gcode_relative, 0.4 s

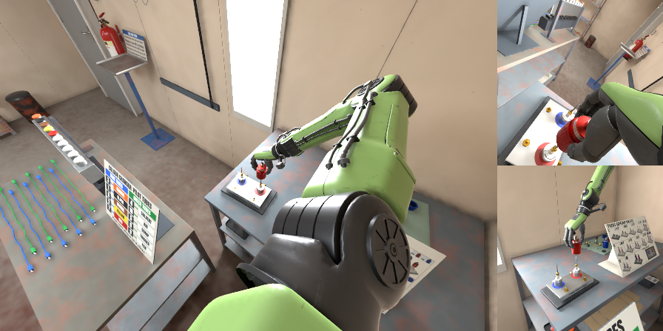R 372 -505 1046, 0 0 -100, 100 7 0, 37, tips 14 20 125, 23 72 125, 6 72 125, -10 43 56. Base. Head -52 50. Camera 98 -62 1692, 39 -51 -77, -79 -61 0

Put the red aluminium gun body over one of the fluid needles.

G91 G1 X-0.8 Y-0.2 Z-22.1 A0.0 B0.0 C0.0 S22.0
